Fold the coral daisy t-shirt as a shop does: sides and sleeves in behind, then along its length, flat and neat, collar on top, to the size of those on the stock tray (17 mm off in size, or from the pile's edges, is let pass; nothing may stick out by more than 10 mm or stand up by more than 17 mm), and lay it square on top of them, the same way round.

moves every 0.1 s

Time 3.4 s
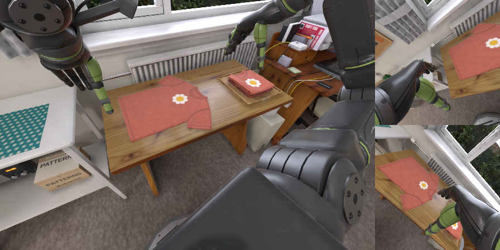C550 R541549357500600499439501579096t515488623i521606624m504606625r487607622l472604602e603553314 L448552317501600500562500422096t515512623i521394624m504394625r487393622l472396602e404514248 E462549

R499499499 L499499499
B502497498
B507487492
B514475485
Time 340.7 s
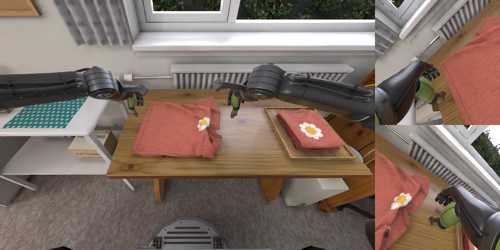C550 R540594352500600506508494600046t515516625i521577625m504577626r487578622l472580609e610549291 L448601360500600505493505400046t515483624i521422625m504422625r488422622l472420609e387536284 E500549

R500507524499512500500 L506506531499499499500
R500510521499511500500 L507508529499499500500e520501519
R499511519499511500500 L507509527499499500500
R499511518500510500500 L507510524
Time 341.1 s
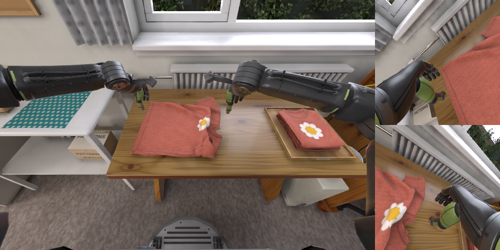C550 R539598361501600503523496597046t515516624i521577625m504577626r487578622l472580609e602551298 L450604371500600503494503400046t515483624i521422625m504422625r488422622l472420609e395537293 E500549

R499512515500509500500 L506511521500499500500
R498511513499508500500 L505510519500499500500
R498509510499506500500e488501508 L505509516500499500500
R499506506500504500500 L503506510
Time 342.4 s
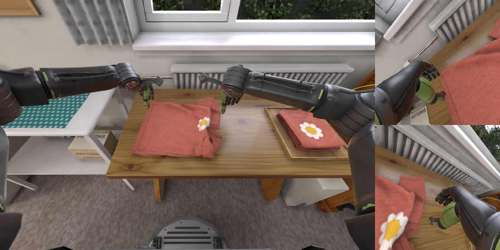C550 R538606367501600502535497594046t515516624i521577625m504577626r487578622l472580609e596554302 L453611381500600502496502400046t515483624i521422625m504422625r488422622l472420609e403542300 E500549

R494512495500496500500 L500507500
R493514495500496500500 L500509500500501500500
R493515495500496500500 L500510499
R494516496500495500500 L499510499
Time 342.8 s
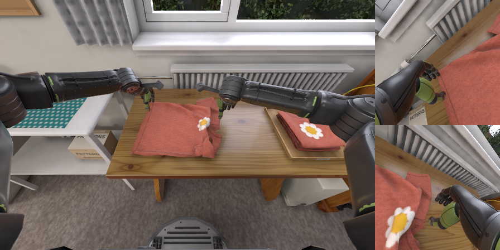C550 R535613365501600502529498596046t515516624i521577625m504577626r487578622l472580609e595557302 L453615381500600502495502400046t515483624i521422625m504422625r488422622l472420609e404544300 E500549

R494515497500496500500 L500510499e503503502
R494515498500498500500 L500511499
R495514499500499500500 L500510499
R496512499 L500510499
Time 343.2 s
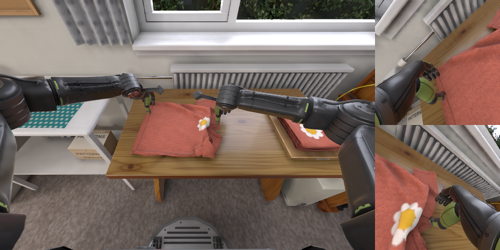C550 R532620364501600502525498597046t515516625i521577625m504577626r487578622l472580609e594561302 L453620381500600502495502400046t515483624i521422625m504422625r488422622l472420609e405546301 E500549

R497510499 L500508500
R498508499 L500507499
R499506499e498500501 L500506499
R500504499 L500504499
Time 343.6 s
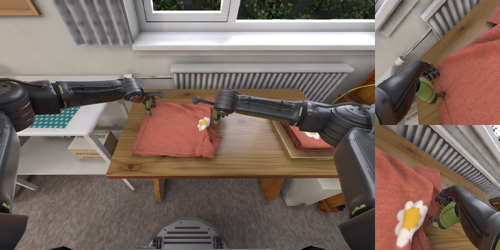C550 R531624364501600502525498597046t515516624i521577625m504577626r487578622l472580609e593563303 L453624382500600502495502400046t515483624i521422625m504422625r488422622l472420609e405548301 E500549

R500501500
L500501499500501500500
hold
Rt500501500
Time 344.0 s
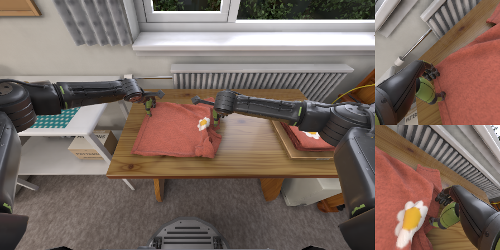C550 R531624365501600502525498597047t515516624i521577625m504577626r487578622l472580609e593563303 L453624382500600502494502400046t515484624i521422625m504423625r488422622l472420609e405549302 E500549

hold
Rt500506500i500495500m500495500r500495500l500495500 Lt500496500i500505500m500505500r500505500l500506500
hold
Ri500495500m500494500r500495500l501495500 Lt500496500i500505500m500505500r500505500l500506500
Rt500505500i500495500m500494500r500494500l501495500 Lt500496500i500505500m500505500r500506500l500505500
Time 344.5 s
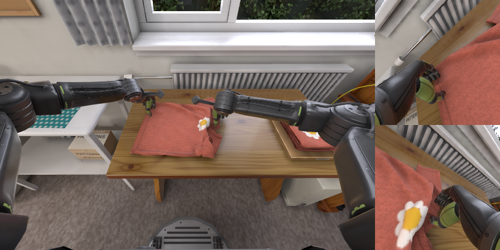C550 R531624365501600502525498597037t515520625i521572625m504571626r487572622l472574609e593563303 L453624382500600502494502400038t515481624i521428625m504428625r488428622l472427609e405549302 E500549

Rt500505500i500495500m500494500r500494500l500495500 Lt500496500i500505500m500505500r500506500l500506500
Rt500505500i500495500m500494500r500494500l500495500 Lt500501500i500505500m500505500r500506500l501505500
Rt500506500i500494500m500494500r500494500l500495500 Li500505500m500505500r500506500l501505500
Rt500506500i500494500m500494500r500494500l500495500 Li500505500m500505500r500506500l500505500
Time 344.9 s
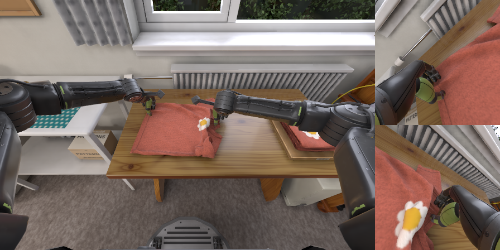C550 R531624365501600502525498597025t514524625i521565626m504563626r487564622l472567609e593563303 L453624382500600502494502400031t515481624i521434625m504434625r488436622l473434609e405549302 E500549

Rt501506500i500494500m500494500r500494500l500495500 Li500505500m500505500r500506500l500505500
Rt501507500i500494500m500494500r500494500l500495500 Li500505500m500505500r500506500l500505500
Rt500507500i500494500m500494500r500494500l500495500 Li500505500m500505500r500506500l500505500
Rt500507500i500494500m500494500r500494500l500494500 Li500506500m500505500r500506500l500505500
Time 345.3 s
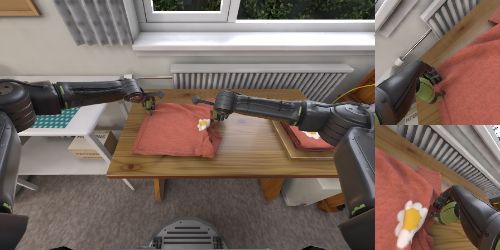C550 R531624365501600502525498597010t515531625i521557626m504556626r487556622l472561609e593563303 L453624382500600502494502400026t515481624i521440626m504441625r488443622l472441609e405549302 E500549

Rt500507499i500493499m500494499r500494500l500494500 Li500506500m500505500r500506500l500505500
Rt500507499i500493499m500494499r500494500l500494500 Li500506500m500505500r500506499l500505500
Rt500507499i500494499m500494499r500494499l500494500 L500502498i500506500m500505500r500506499l500505500
Rt500503499i500494499r500495499l500494500 Li500507499m500505500r500505500l500505500
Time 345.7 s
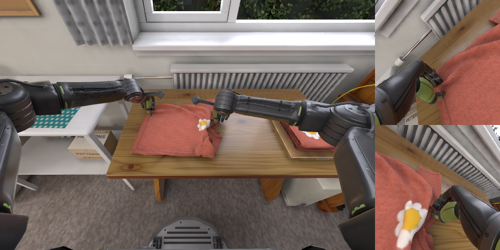C550 R531624365501600502525498597002t515534625i521552626m504551626r487549622l472553610e593563303 L453624382500600502494502400019t515481624i521447626m504447625r488451621l472447609e405549302 E500549

Rt501504499i500496499m500498499l501495500 Li500507498m500505500l500505500
Rt502521493i499490496m500494497 Lm500505500
Rt504536484i498483492m501490495 Lt501488499i499503499m500501499
Rt507546474i497478488m501486492 Lt502471493i498510496m500504497
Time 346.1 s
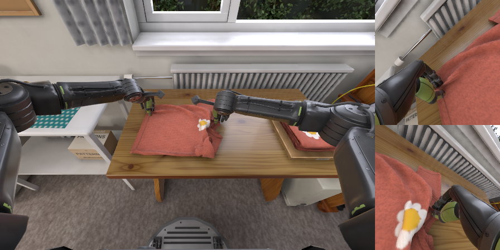C550 R531624365501600502525498597001t515535625i521550626m505551627r487547621l473549610e593563303 L453624382500600502494502400008t515476624i521453624m504452624r488453622l472451609e405549302 E500549

Ri497477488 Lt504458484i498518491m501508495
Lt505461482i498520489m501511495
Li498521488
Rt506544475 Lt505462481i498522488m500511495
Lt505461480
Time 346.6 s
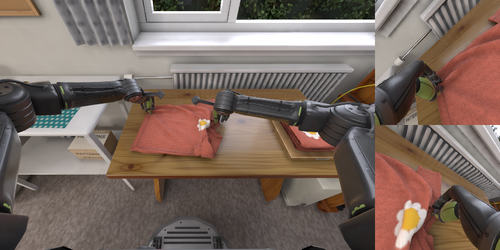C550 R531624365501600502525498597000t515536625i522551626m506552627r487547621l473549610e593563303 L453625382500600502494502400000t516468623i521454624m505454624r488453622l472451609e405549302 E500549

hold
Lt505460480
hold
hold
Lt505460479
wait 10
R504499500500498500500 L500499499
R507498501501497500500 L500497499501499500500
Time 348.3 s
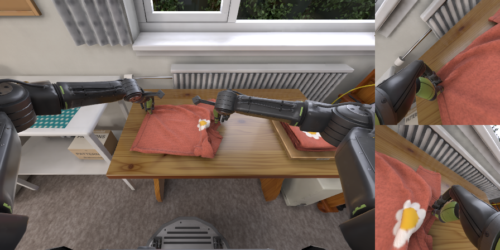C550 R532624365501600502523498597000t515536625i522551626m506552627r487547621l473549610e593563303 L453624382500600502494502400000t516468623i521453624m505454625r488453622l472451609e405549302 E500549

R510495503501497500500 L500495499
R512492504501496500500 L500492499501500500500
R513489506501495500500 L500489499502500500500
R513487506502494500500 L500487500
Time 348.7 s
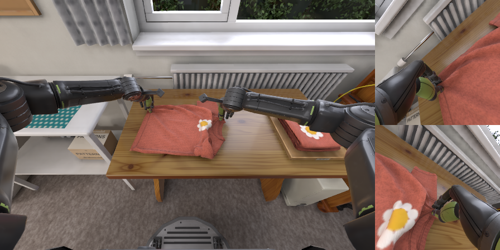C550 R537621367501600504517496599000t515536625i522551626m506552627r487547621l473549610e597561300 L453621382500600504495504400000t516468623i521453624m505454625r488453622l472451609e404548301 E500549

R514485507502493500500 L500485500501499500500
R514483508502493500500 L500483500501499500500
R513480510502493500500 L500481500502500500500
R511478511503493500500 L500478501503499500500e499488498
